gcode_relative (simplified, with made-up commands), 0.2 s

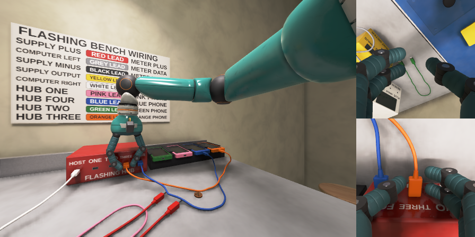R 534 -210 51, 2 3 -100, 25 97 3, 22, tips 0 -20 146, 12 19 147, -12 19 147. L 336 436 235, 19 9 -98, -44 90 0, 24, tips 0 21 146, 12 -20 147, -12 -20 147. Base. Head -45 0. Camera 163 -64 188, 71 -71 0, -71 -71 0

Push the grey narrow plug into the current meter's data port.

T1 G91 G1 X-0.8 Y-0.4 Z5.0 A0.0 B0.0 C0.0 S21.7
T2 G91 G1 X0.0 Y0.0 Z0.0 A0.0 B0.0 C0.0 S23.6
